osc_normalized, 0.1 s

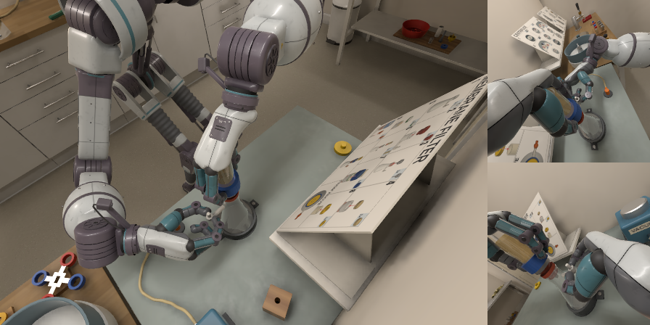R 607 -471 961, 25 93 -26, 97 -26 1, 2, tips 24 42 133, 27 75 135, 9 54 93. L 615 -419 1049, 0 0 -100, -6 100 0, 52, tips 21 -22 153, 30 -94 154, 6 -94 155. Camera 848 -641 1525, -37 47 -80, 86 51 -9

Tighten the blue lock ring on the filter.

[0.000, 0.000, 0.000, 0.000, 0.000, 0.000, 0.99, -0.007, -0.004, 0.003, 0.000, 0.000, 0.000, 0.000, 0.000, 0.000, 0.001, 0.002, 0.000, -0.001, 0.001, -0.066, 0.38, 0.000, 0.000, 0.000, 0.000, 0.000, 0.000, 0.000, 0.000, 0.000]
